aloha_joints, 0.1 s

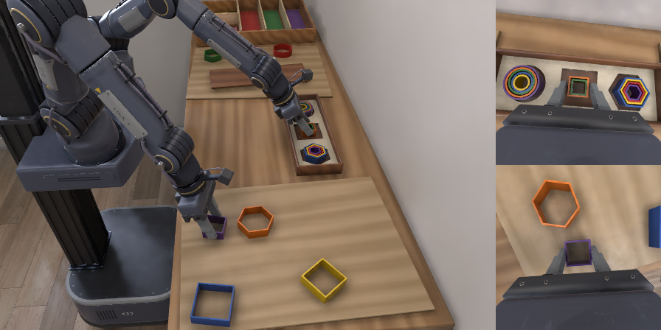R joints 28 17 -10 119 -17 17 -13, 384 -428 36, 29 -6 -95, -20 -98 0, 47. L joints -44 72 -30 66 -17 27 48, 659 -74 36, 57 1 -82, 2 -100 0, 46. Torso joints 530. Base. Camera 435 -1019 750, 4 74 -67, 100 -6 -1
[-0.774, 1.259, -0.522, 1.160, -0.300, 0.467, 0.835, 0.42, 0.484, 0.301, -0.173, 2.071, -0.291, 0.294, -0.228, 0.43, 0.530, 0.000, 0.000, 0.000]

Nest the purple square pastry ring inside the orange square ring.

[-0.785, 1.183, -0.530, 1.198, -0.300, 0.506, 0.822, 0.42, 0.417, 0.233, -0.186, 2.062, -0.312, 0.381, -0.175, 0.38, 0.530, 0.000, 0.000, 0.000]
